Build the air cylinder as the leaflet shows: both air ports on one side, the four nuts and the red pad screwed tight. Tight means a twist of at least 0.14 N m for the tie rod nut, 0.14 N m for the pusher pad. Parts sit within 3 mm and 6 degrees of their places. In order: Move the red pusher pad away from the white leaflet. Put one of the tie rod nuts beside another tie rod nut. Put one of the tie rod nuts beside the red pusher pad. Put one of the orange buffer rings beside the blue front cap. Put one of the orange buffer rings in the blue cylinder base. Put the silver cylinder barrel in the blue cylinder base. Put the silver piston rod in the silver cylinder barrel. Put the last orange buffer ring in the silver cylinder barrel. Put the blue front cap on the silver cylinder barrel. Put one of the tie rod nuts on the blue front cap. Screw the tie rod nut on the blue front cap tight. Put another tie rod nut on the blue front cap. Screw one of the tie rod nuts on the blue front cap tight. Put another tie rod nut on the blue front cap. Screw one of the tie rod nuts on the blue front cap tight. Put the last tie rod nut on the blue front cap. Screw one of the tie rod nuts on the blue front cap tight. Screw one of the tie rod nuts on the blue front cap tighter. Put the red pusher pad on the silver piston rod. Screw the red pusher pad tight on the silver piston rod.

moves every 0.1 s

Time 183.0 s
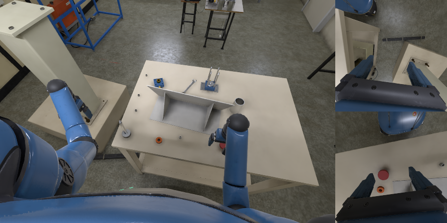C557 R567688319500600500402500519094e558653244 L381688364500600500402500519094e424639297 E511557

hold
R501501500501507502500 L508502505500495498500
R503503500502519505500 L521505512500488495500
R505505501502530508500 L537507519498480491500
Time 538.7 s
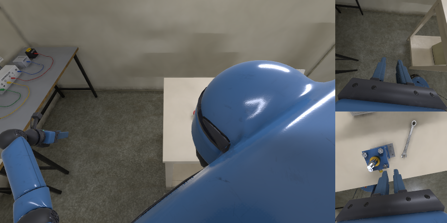C552 R643674371500600500600500496017e581626322 L372670347509582556599500484031e416627251 E452552

hold
R500486499500493500540
R498473500499484500540
R488474510500471500540
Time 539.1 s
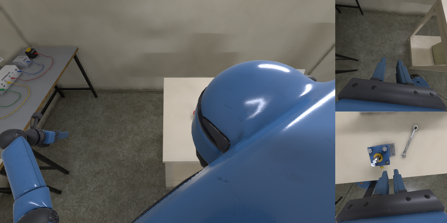C552 R642666371500600500599500514017e582625322 L372670347509582556599500484031e415627252 E452552

R477482521500461500540
R466489529500460500540
R459495533500463500538
R454506531500474500500
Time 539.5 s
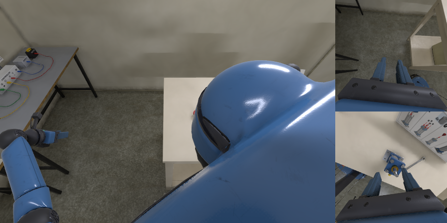C552 R627663384500600500575500566057e575626328 L372670347509582556599500484031e416627251 E452552

R450515526500485500500
R449520522500489500500
R448521520500489501500
R447522520500487501500
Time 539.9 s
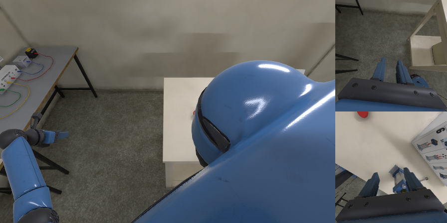C552 R603672395500600500561500579068e563633330 L372670347509582556599500484031e416628252 E452552

R447521521500484500500
R447521521500484500500
R447522520500486501500
R448524519500489501500
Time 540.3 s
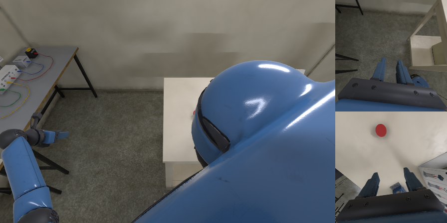C552 R580682404500600499542501591068e551636331 L372670347509582556599500484031e416627251 E452552

R449526517501491500500
R451529515501491500500
R454532513500491501500
R462534510500489501500
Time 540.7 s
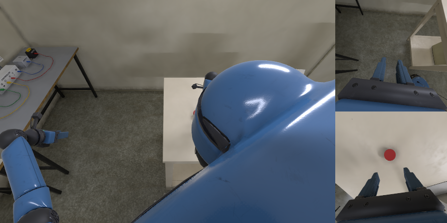C552 R558696410500600499528501596068e541638333 L372670347509582556599500484031e416628252 E452552

R472533508501488500500
R485527504501492500500
R496520501501496501500
R500511500
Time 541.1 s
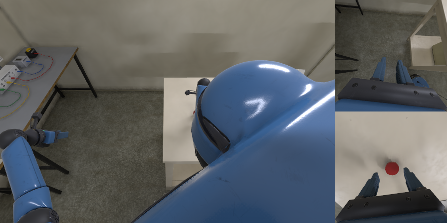C552 R553706412500600500518500598068e538637334 L372670347509582556599500484031e416627251 E452552

R501503500500500500500
hold
hold
R498509502
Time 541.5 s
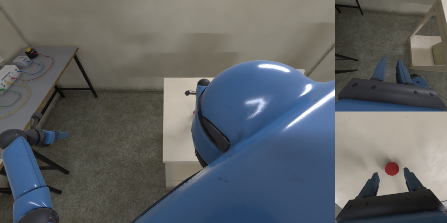C552 R552708412500600500518500598068e538637334 L372670347509582556599500484031e416628252 E452552

R496519504500499500500
R497519503
R500514501
R500507500
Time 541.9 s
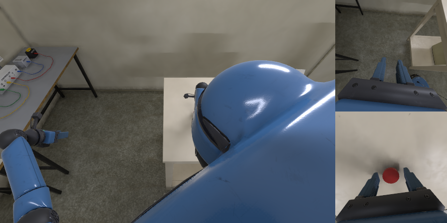C552 R552715413500600499517501599068e538634337 L372670347509582556599500484031e416627251 E452552

R500502500
hold
hold
R500499499500500500460
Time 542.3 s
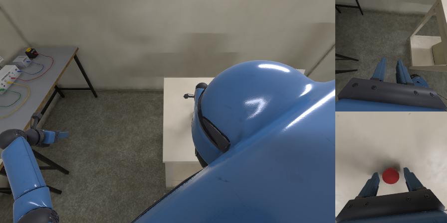C552 R552715414500600500517500599068e538634338 L372670347509582556599500484031e416628252 E452552

R500500499500500500460
R500500500500500500460
hold
R500499500500500500460
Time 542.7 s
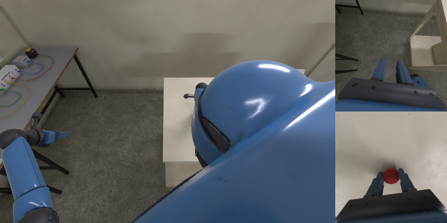C552 R551715413500600500517500599043e538634338 L372670347509582556599500484031e416627251 E452552

R500500499500500500490
R500500499500500500490
R500500500500500500490
hold
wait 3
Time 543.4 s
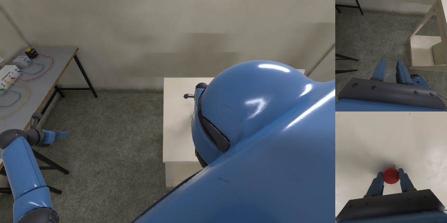C552 R551715413500600500517500599042e538634338 L372670347509582556599500484031e416627252 E452552

R501482499500499500500
R504464498500495500500
R519456496500481500500
R535455492500467500500
